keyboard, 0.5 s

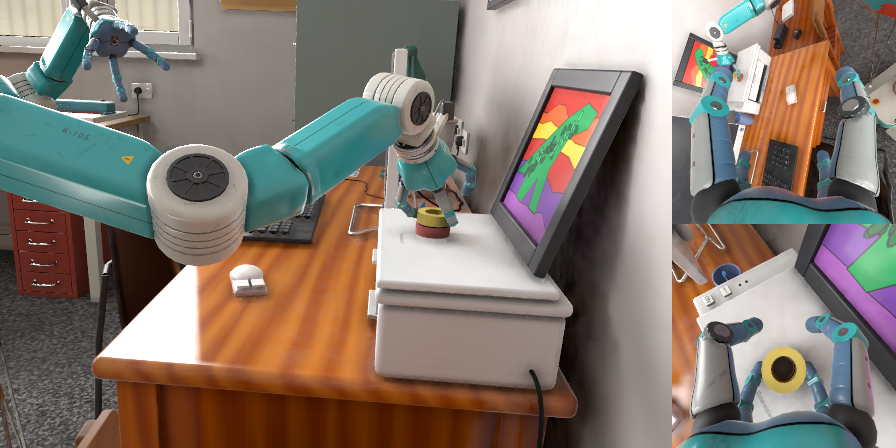R 169 198 845, 42 70 57, 25 51 -82, 65, tips 0 -39 123, 39 0 124, 0 39 123, -39 0 123. L -390 23 1109, 53 55 -65, -78 2 -62, 126, tips 0 73 123, 73 0 123, 0 -73 123, -73 0 123. Camera 384, 1 28 96, 100 -4 0

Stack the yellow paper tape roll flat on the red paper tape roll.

R> d1 f3 w1 z5 thumb 0 -6 0 index 6 0 0 middle 0 7 1 ring -7 0 1
